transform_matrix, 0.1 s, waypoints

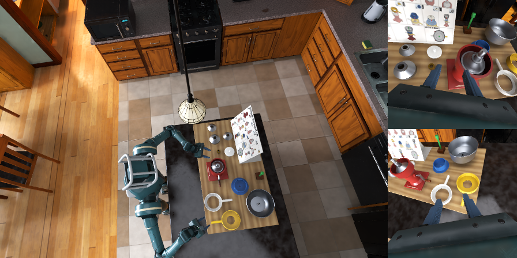R 422 -344 1219, 64 30 -70, 42 -91 -1, 49. L 528 155 1154, 72 -20 -66, -27 -96 0, 51. Base. Camera 446 -385 2900, 0 41 -91, 99 -15 -7
right matrix: 0.641 0.420 0.642 0.422 0.291 -0.907 0.303 -0.344 0.710 -0.008 -0.704 1.219; gripper: 0.049
left matrix: 0.639 -0.271 0.720 0.528 -0.182 -0.963 -0.201 0.155 0.748 -0.003 -0.664 1.154; gripper: 0.051
base: 0.000 0.000 0.000

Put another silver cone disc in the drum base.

right matrix: 0.642 0.420 0.642 0.422 0.291 -0.908 0.302 -0.345 0.709 -0.007 -0.705 1.219
left matrix: 0.645 -0.245 0.724 0.524 -0.163 -0.969 -0.183 0.233 0.747 0.000 -0.665 1.134
base: -0.001 0.000 0.000
